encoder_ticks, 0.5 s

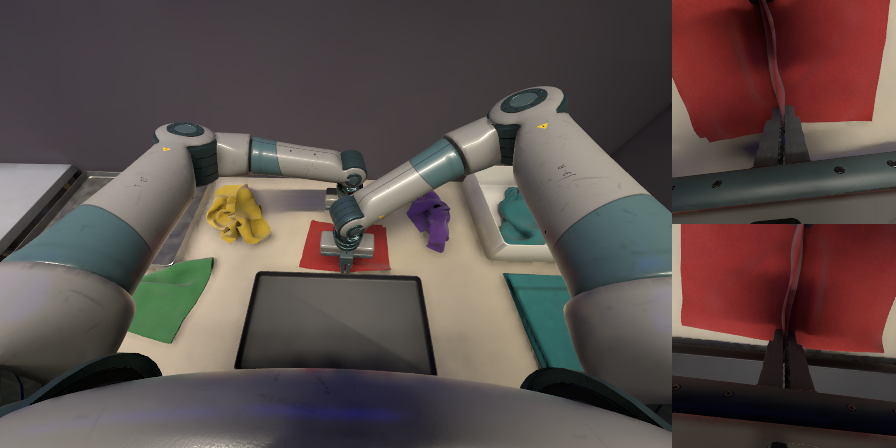R joints 87 12 -122 117 -110 63 -67, 423 -17 14, 0 0 -100, -4 -100 0, 4. L joints 77 11 -103 90 76 -74 -101, 567 -21 14, 0 0 -100, 5 100 0, 4. Torso joints 763. Base. Camera 127 2 676, 56 2 -83, 3 -100 0
3036,2187,659,3381,800,2764,1286,4,2922,2178,871,3067,2917,1203,896,4,763,0,0,2048

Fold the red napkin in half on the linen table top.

3088,2191,678,3411,853,2771,1275,5,2955,2189,893,3098,2945,1172,917,5,763,0,0,2048
